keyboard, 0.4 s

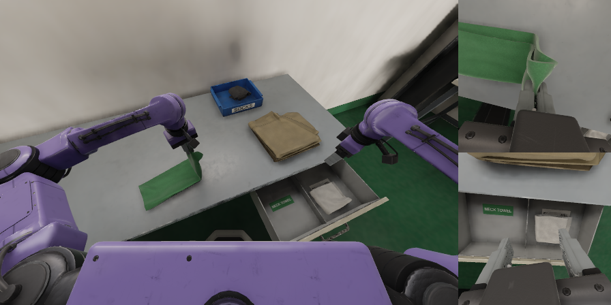R 393 478 295, 0 100 9, 79 -6 61, 70. L -157 497 333, 5 100 3, 84 -6 54, 8. Base. Head 0 57. Camera 1454, 0 84 54, 100 0 0

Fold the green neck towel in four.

L> a33 r11 s21 i4 l5 x3
